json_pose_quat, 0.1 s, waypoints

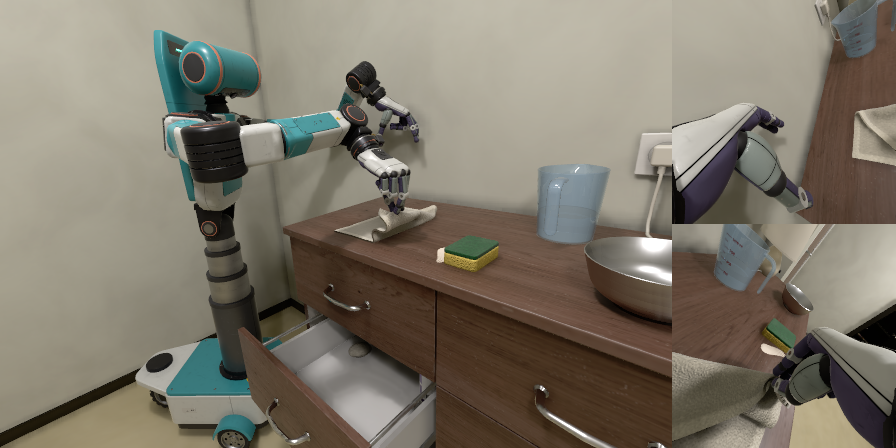R 580 -329 905, 7 -7 -99, 70 -71 10, 0, tips 15 38 123, 24 53 121, 7 53 124, -8 28 64, -17 31 56. L 624 32 1025, 0 0 -100, -100 0 0, 93, tips 15 10 122, 23 -103 119, 6 -105 123, -9 -31 78, -18 -32 70. Camera 514 -1040 1097, -10 95 -30, 99 8 -8
{"right": {"position": [0.580, -0.329, 0.905], "rotation": [0.047, 0.924, 0.379, 0.018], "gripper": 0.000, "thumb": [0.015, 0.038, 0.123], "index": [0.024, 0.053, 0.121], "middle": [0.007, 0.053, 0.124], "ring": [-0.008, 0.028, 0.064], "little": [-0.017, 0.031, 0.056]}, "left": {"position": [0.624, 0.032, 1.025], "rotation": [0.000, 0.708, -0.707, 0.000], "gripper": 0.093, "thumb": [0.015, 0.010, 0.122], "index": [0.023, -0.103, 0.119], "middle": [0.006, -0.105, 0.123], "ring": [-0.009, -0.031, 0.078], "little": [-0.018, -0.032, 0.070]}}

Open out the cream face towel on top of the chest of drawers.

{"right": {"position": [0.612, -0.354, 0.872], "rotation": [0.060, 0.930, 0.361, 0.022], "thumb": [0.016, 0.053, 0.117], "index": [0.022, 0.047, 0.119], "middle": [0.006, 0.044, 0.120], "ring": [-0.008, 0.028, 0.063], "little": [-0.017, 0.031, 0.057]}, "left": {"middle": [0.005, -0.105, 0.123], "ring": [-0.009, -0.031, 0.079], "little": [-0.018, -0.033, 0.072]}}
